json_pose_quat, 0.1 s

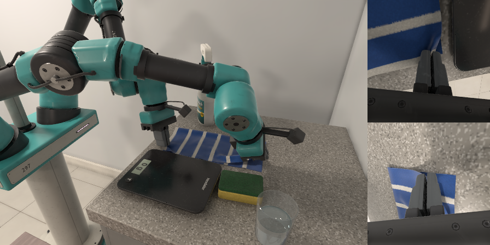R 898 -68 41, 35 43 -83, 5 -89 -44, 2. L 619 -49 23, 19 -18 -97, -42 -90 8, 2. Camera 863 -576 390, -28 84 -47, 95 30 -4
{"right": {"position": [0.898, -0.068, 0.041], "rotation": [0.229, -0.957, 0.015, -0.177], "gripper": 0.002}, "left": {"position": [0.619, -0.049, 0.023], "rotation": [0.068, 0.969, -0.210, 0.113], "gripper": 0.002}}

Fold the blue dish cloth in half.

{"right": {"position": [0.898, -0.067, 0.043], "rotation": [0.234, -0.956, 0.015, -0.177], "gripper": 0.000}, "left": {"position": [0.619, -0.049, 0.025], "rotation": [0.068, 0.970, -0.208, 0.111], "gripper": 0.000}}
